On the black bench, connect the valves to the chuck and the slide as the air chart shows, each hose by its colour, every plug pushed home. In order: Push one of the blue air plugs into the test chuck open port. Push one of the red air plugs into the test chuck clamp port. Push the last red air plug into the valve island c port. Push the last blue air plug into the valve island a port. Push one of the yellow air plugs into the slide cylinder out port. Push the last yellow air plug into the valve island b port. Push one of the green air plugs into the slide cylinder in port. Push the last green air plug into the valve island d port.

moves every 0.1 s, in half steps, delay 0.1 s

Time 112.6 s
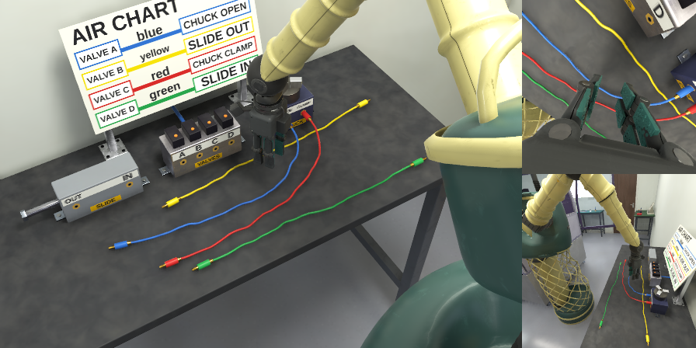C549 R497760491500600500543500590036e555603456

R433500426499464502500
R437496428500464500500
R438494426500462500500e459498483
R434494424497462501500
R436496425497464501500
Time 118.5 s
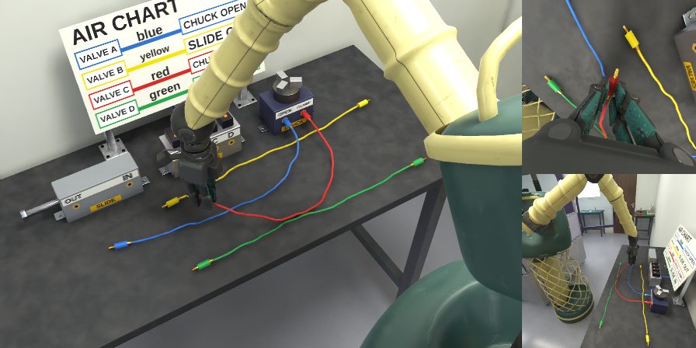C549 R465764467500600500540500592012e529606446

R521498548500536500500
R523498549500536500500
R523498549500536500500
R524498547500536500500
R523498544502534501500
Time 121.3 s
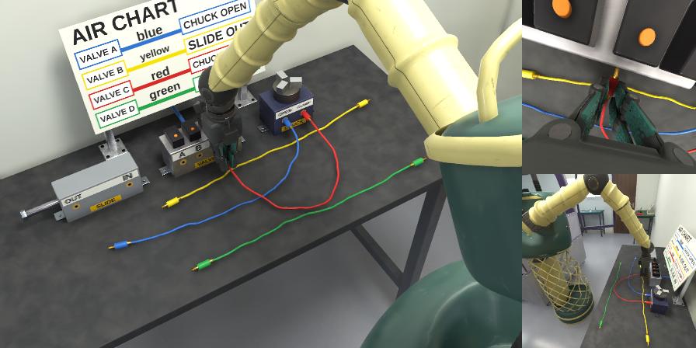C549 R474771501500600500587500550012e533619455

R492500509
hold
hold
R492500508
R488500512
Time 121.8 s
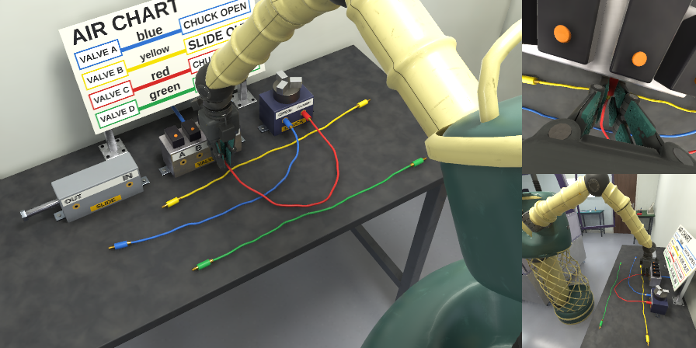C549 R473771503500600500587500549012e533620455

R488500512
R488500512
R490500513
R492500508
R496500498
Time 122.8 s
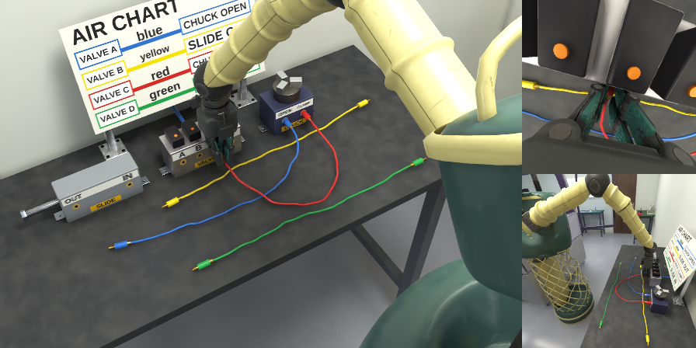C549 R472771505500600501587500549012e532621455

hold
hold
hold
hold
hold
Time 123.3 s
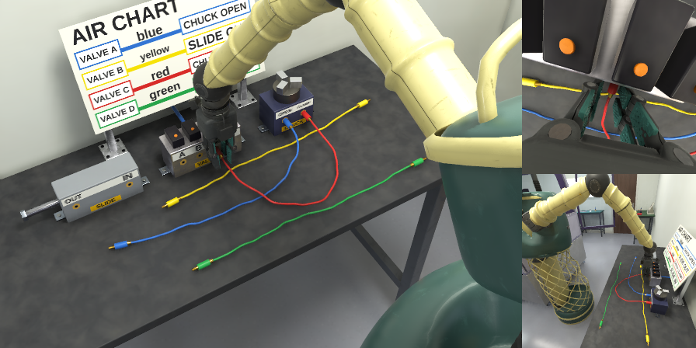C549 R472771504500600500587500550026e532621455

hold
R505480489
R508464477500500500509
R495456456500492500500
R477458440500482500500
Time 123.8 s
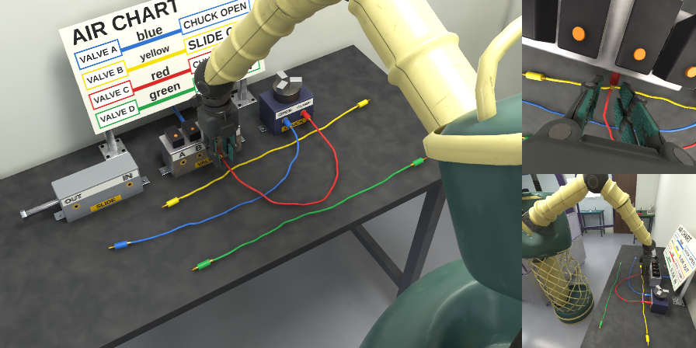C549 R473766500500600500586500551035e534617454

R462468441500474500500
R455482446498466499500
R452494454498462499500e486500492
R454500455500464500500e483506493
R454502455500464500500
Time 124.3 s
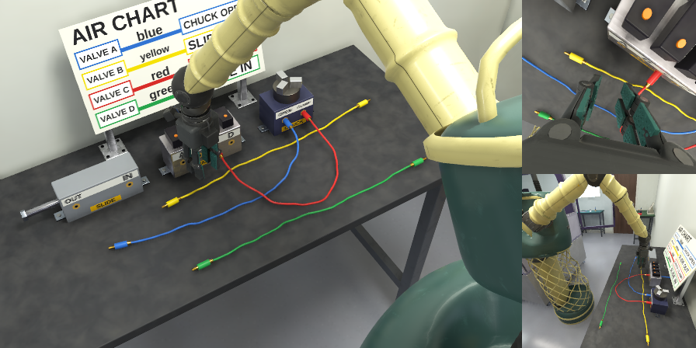C549 R462760486500600500568500573035e530610449

R450500453500462500500
R448500454500462500500
R450500455500462500500
R451500456500464500500
R453500456500464500500
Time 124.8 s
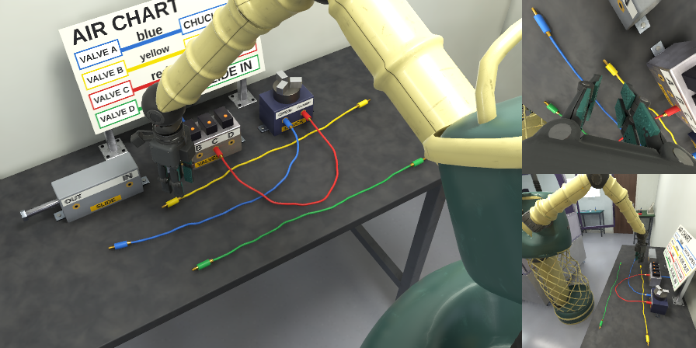C549 R448760473500600500538500593035e523612445

R453500456499462502500
R453500456499462502500e486516498
R451500456500464500500e480518496
R450500455500464500500
R449500452500462500500
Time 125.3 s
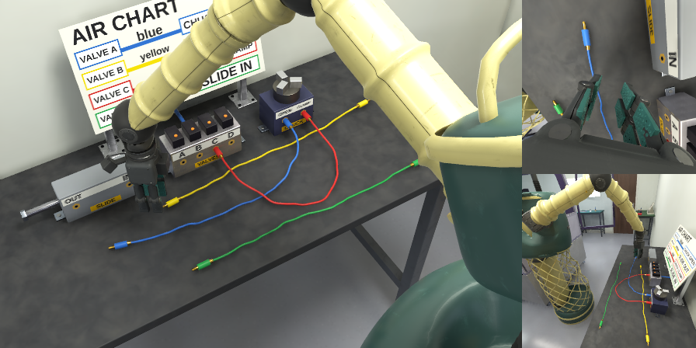C549 R434761460500600500500500600035e516616443

R449502452500462500500
R450512453500466500500
R453522456499472502500
R469528472499484502500
R485528485500494500500
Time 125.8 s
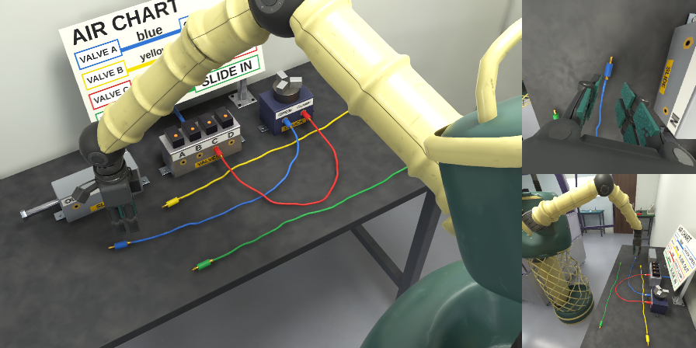C549 R422765448500600500472500596035e508623439

R495518496
R501508498
hold
R500500500
hold
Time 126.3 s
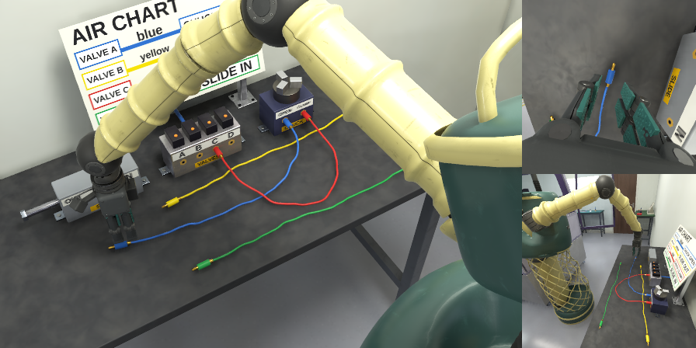C549 R421767448500600500472500596035e506625438

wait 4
R502500501
hold
hold
hold
R501514498500498500491
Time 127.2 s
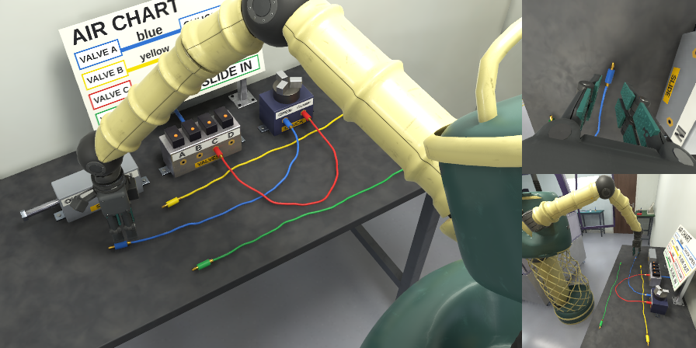C549 R421768448500600500472500596035e506625439

R501530498
R501542498500498500500
R500546500e491538507
R501540498500498500500
R498528499
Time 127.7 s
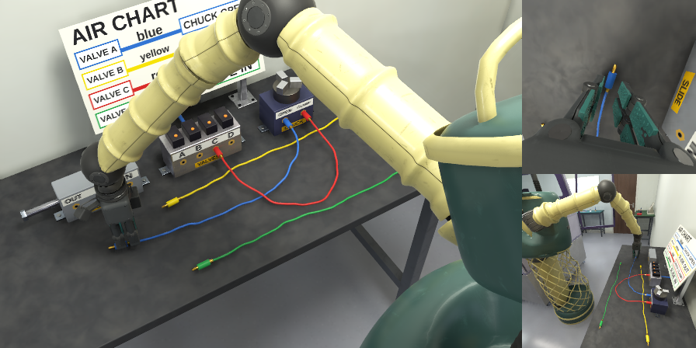C549 R422777448501600500470500596026e504633440

R499514497
hold
hold
R500500500500500500474
hold
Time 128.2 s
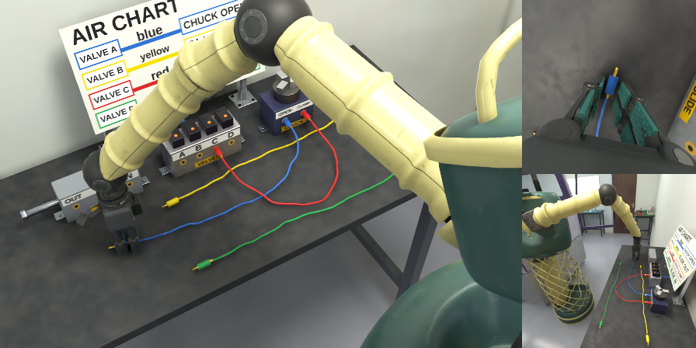C549 R422780448500600500470500595026e503634439

hold
hold
hold
hold
R501480498
R504460500500504500500
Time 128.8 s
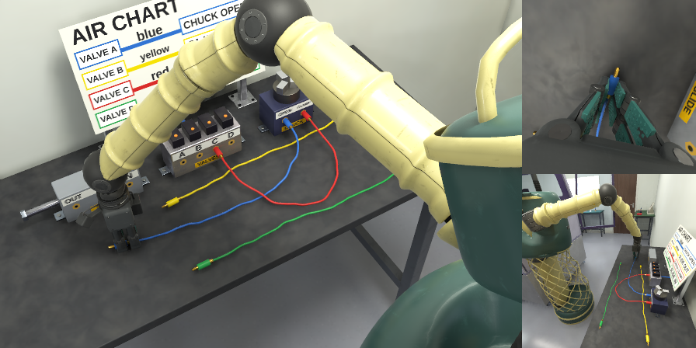C549 R422779448500600500470500595012e504633439

R509448508500516500500
R517450516500528500500
R524458525500536500500
R528468531500538500500
R532480531498538499500
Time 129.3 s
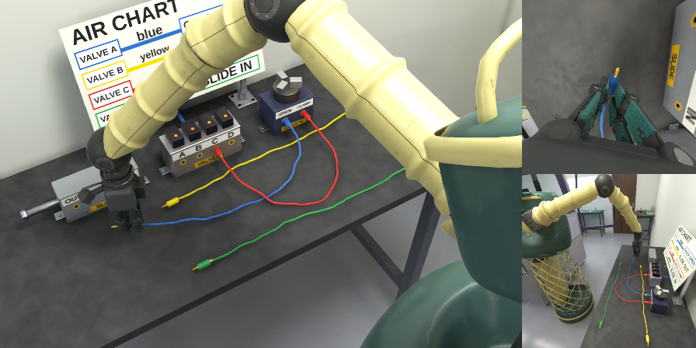C549 R427767453500600500496500600012e508622439

R537490531500538500500
R537496531500538500500e518484508
R537496531501536498500e518486508
R538496533501536498500
R538498538500538500500
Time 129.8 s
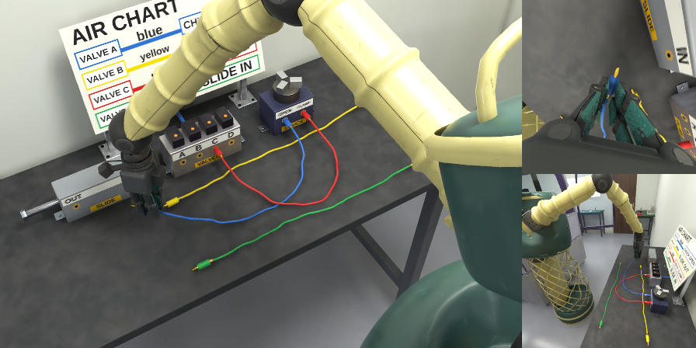C549 R437765462500600500531500595012e513617441

R537498540500538500500
R539500541500538500500
R538500538501538498500
R537498535501538498500
R535498534500536500500
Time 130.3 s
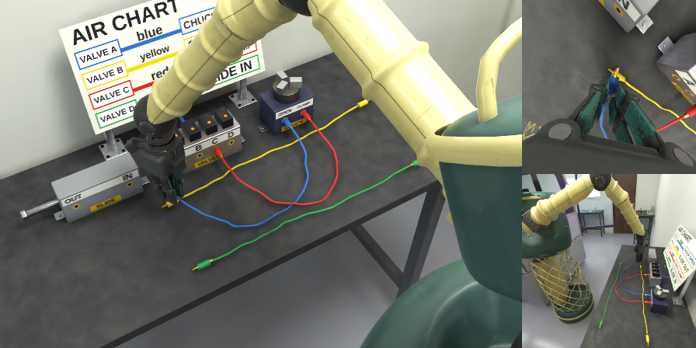C549 R446765472500600500560500580012e517615442

R535502534500536500500
R536504537500538500500
R533506540500536500500
R529518545500528500500
R524530547501518498500
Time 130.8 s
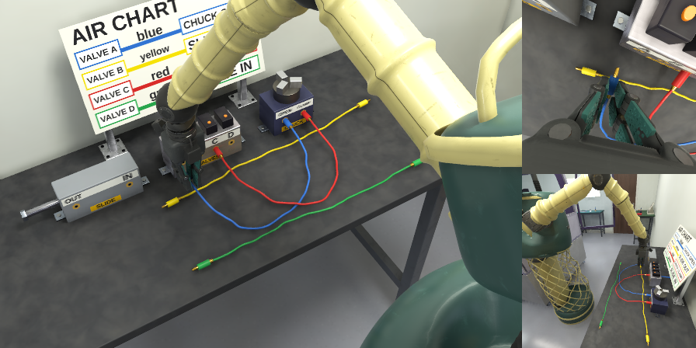C549 R455766482500600500584500555012e520614444

R510528537
R496518524502502501500
R492508509e502516510
R493502501e504508506
Re501504503
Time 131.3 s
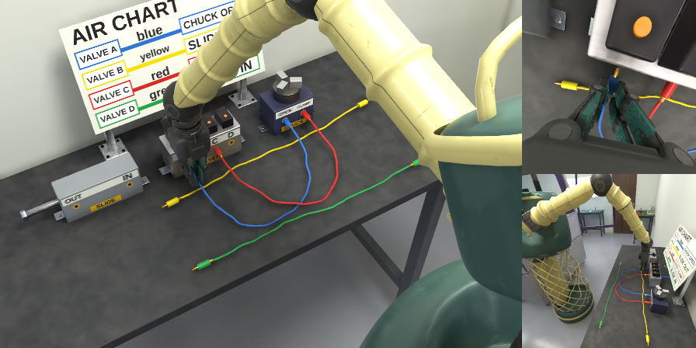C549 R457772490500600500587500550012e521621448

hold
hold
hold
R494492500
R487488501
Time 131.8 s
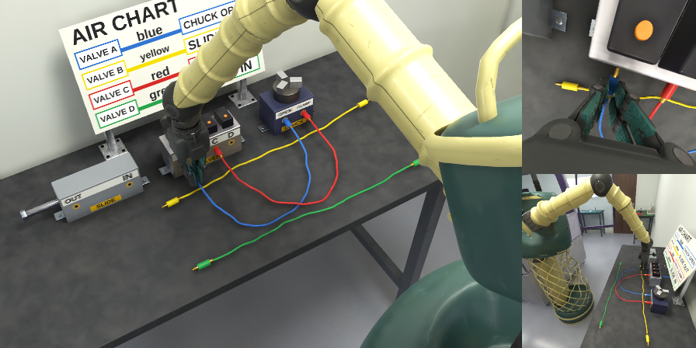C549 R456771490500600500587500550012e521621448

R486492507
R488498512
hold
R496498505
R497498501
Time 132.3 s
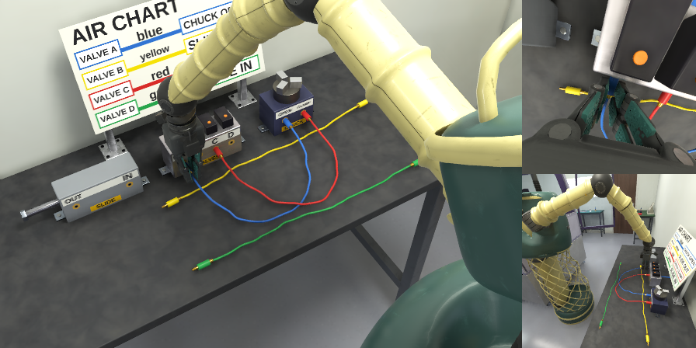C549 R454770492500600500587500550012e520622448

hold
R497498501
R493498506
R491498511
R489498515
R489498517
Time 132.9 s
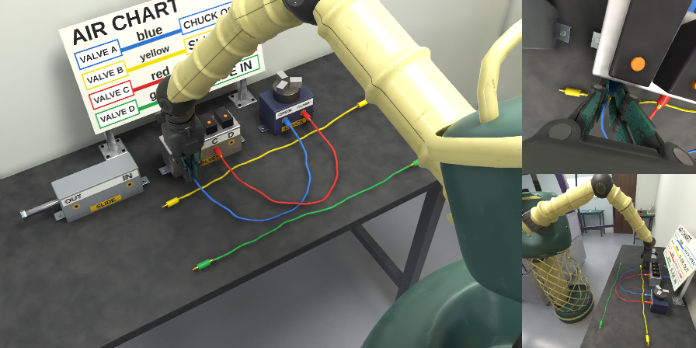C549 R453770492501600500587500550012e520623449

hold
R492498508501500503500
R497500503
R500500496
hold
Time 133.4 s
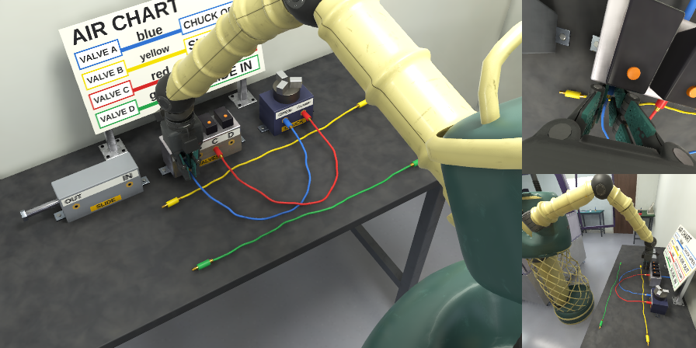C549 R453770493500600500587500550012e520624449

hold
R500498496500500500514
hold
hold
hold
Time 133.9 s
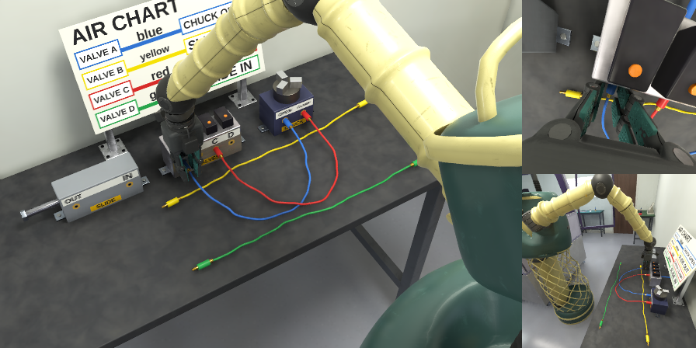C549 R453770493500600500587500550026e520623449

hold
hold
R505484489
R509468478500498500500
R508464475500490500500
R505472478500480500500
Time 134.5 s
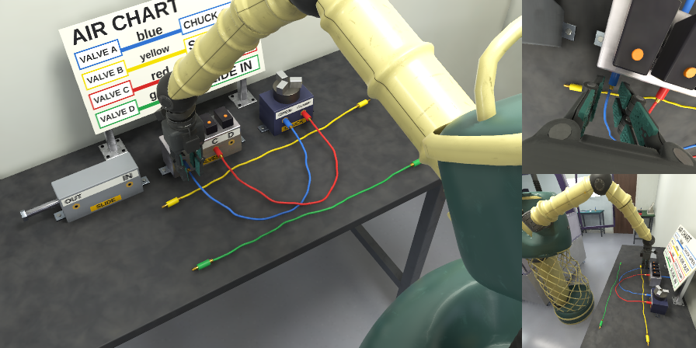C549 R454765489499600500585500552026e522617447

R500482485500470500500
R498486490500464500500
R498490490499462497500
R498490490501462498510
R494492489500462500500
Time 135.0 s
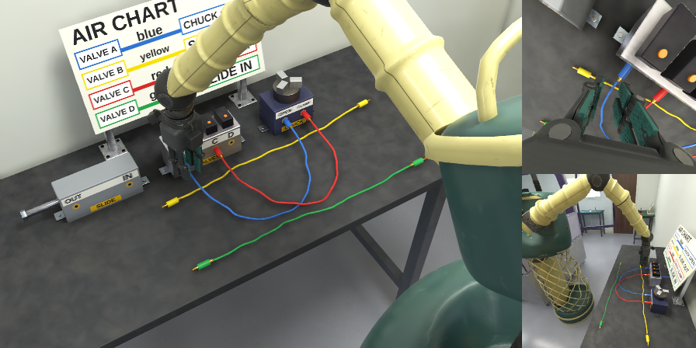C549 R454761486500600500564500577027e525615448

R492492488500462500500
R491494490500462500500
R491496492500460500500
R491498492500462500500
R489498491500462500500
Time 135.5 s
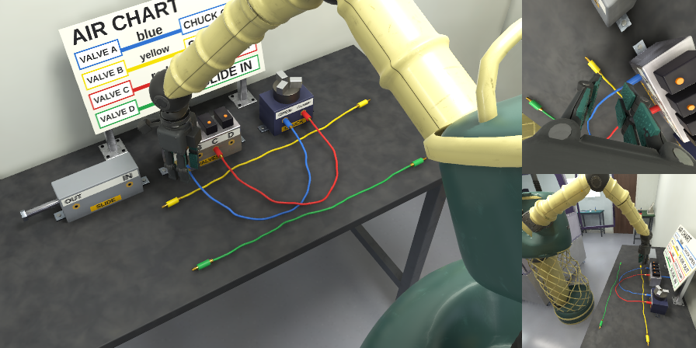C549 R451760484500600500531500595036e528616450

R491500492500462500500e513514514
R491502492500462500500
R492504492500462500500
R491504492500464500500
R492506492500462500500
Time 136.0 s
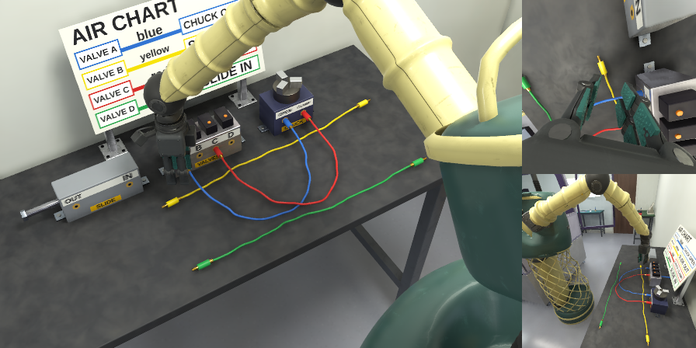C549 R449761482500600500496500600036e530619453

R492506492500462500500
R494508493500462500500
R494510493500462500500
R494510493499462502500
R495512496500464500500
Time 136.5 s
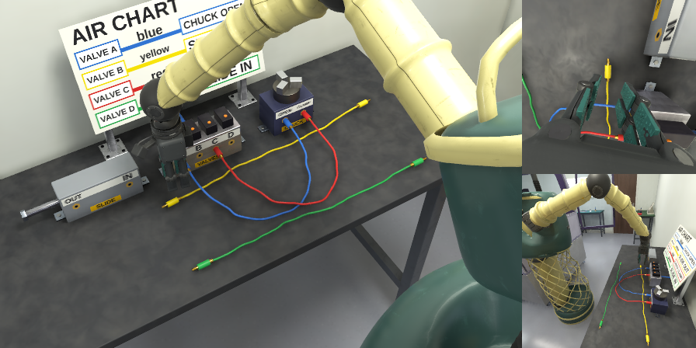C549 R447763480500600500459500591036e532623456

R497516497500472500500
R497520497500480500500e504524510
R498516499e503518508
R499508497
R499502497500500500500
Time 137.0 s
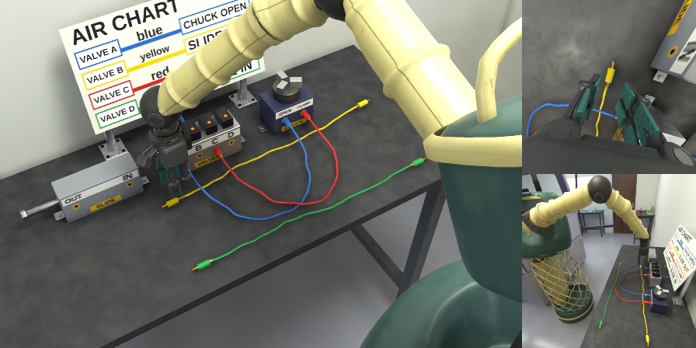C549 R447767480500600500446500584036e532628457

R499500497
hold
hold
R500514500500498500490
R500530500
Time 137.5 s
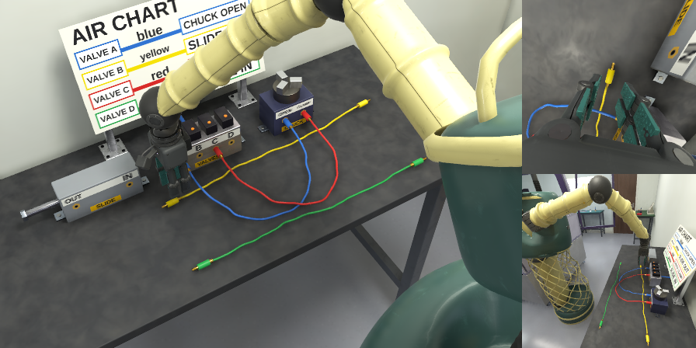C549 R447768479500600500446500584036e532628457

R501544498500496500500
R499548497500494500500
R499540497
R501526498
R501512498
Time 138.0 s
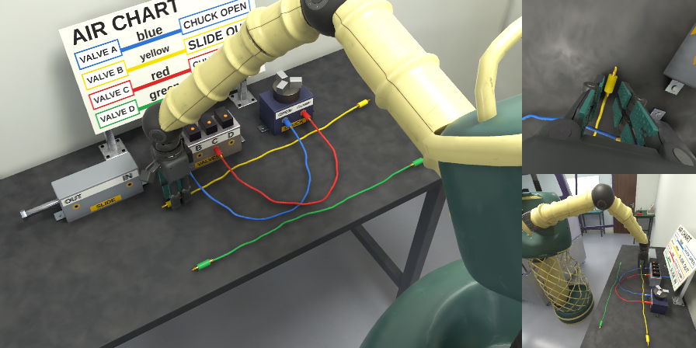C549 R447780479501600500443501582026e528636458

hold
hold
R500500500500500500474
hold
hold
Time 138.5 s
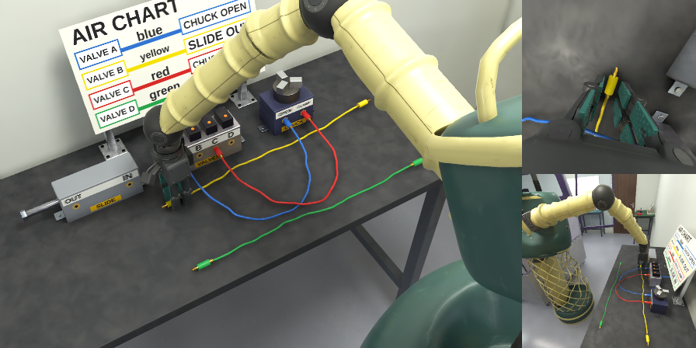C549 R447780479500600500443500582013e528636458

hold
hold
hold
R501480498
R499460497500504500500
R494448493500518500500
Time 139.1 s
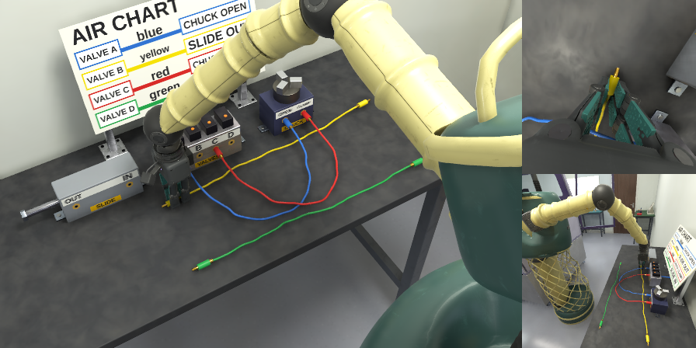C549 R447777479500600500443500582012e529633458

R488450488500530500500
R478458484500534500500e489470485
R473468482500536500500
R469476480500538500500
R466480479500538500500
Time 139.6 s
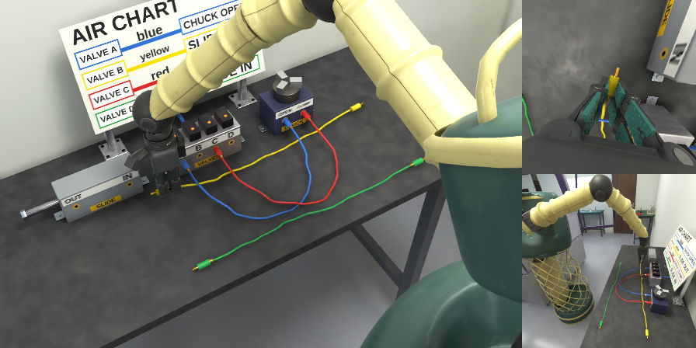C549 R442766475500600500470500595012e525625452

R462484477500538500500
R462488477500538500500
R464496476500538500500
R465500474500538500500
R463500474500536500500
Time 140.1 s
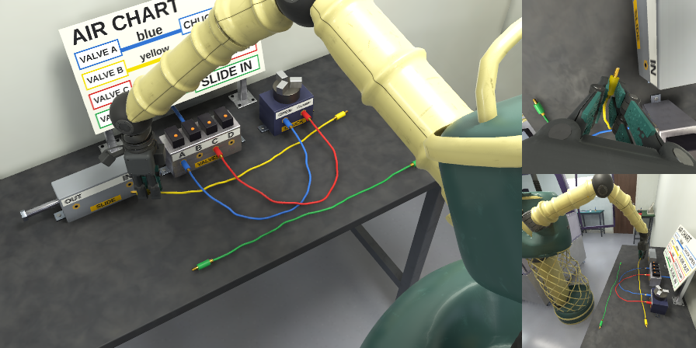C549 R432763469500600500506500600012e514622444

R463498476500536500500
R462498477500538500500e465506474
R463498480500538500500
R464500478500538500500
R462500477500538500500
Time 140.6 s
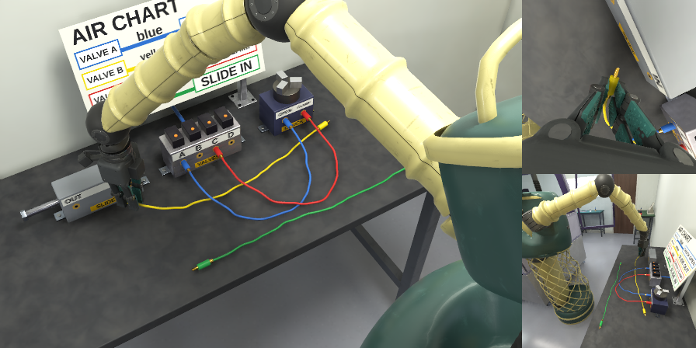C549 R422763463500600500541500591012e505623436

R464502478500538500500
R465502479502536501500
R464502478500538500500
R462500477500538500500
R462502477500536500500
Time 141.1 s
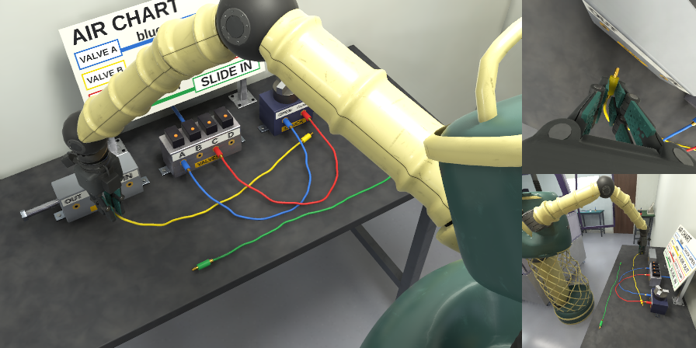C549 R412764458500600500568500573012e497625429

R458508480502536501500
R454520485502528501500
R454528491499518502500
R468526504499510502500
R484518513
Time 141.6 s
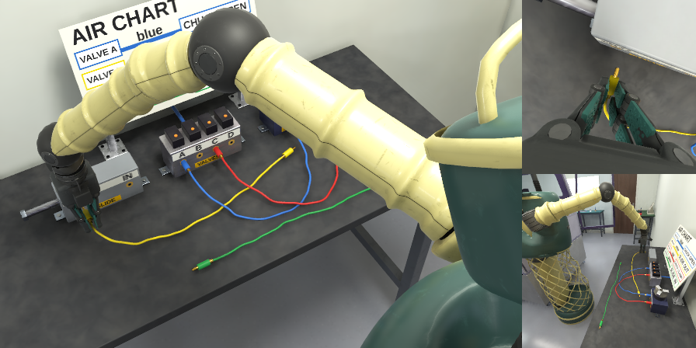C549 R400768453500600500586500550012e487635421

R493510512
R497504507
hold
hold
hold
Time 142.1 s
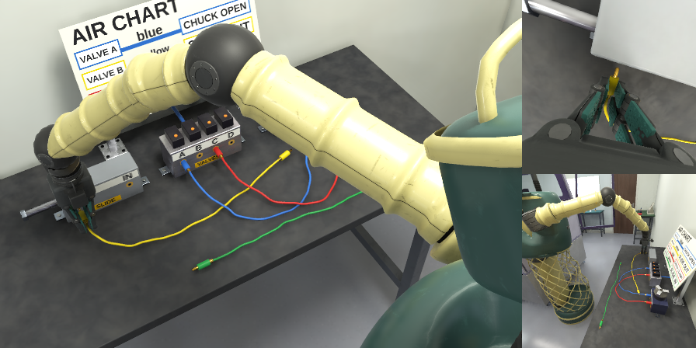C549 R398771455500600500587500550012e486638421

R494498504
R488500508
R486500512
R489498515
hold
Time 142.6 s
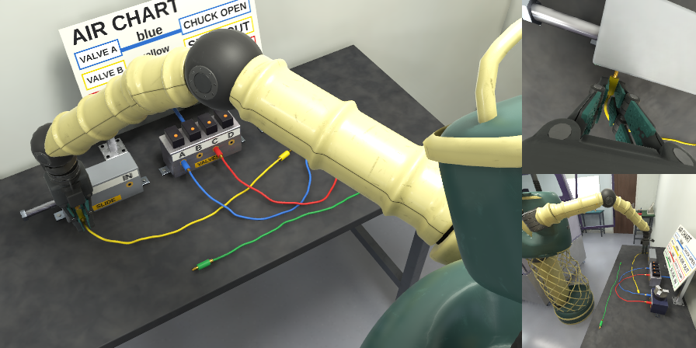C549 R396771457500600500587500550012e486640421

R498498506
R498498504
hold
R499498502
R494498508
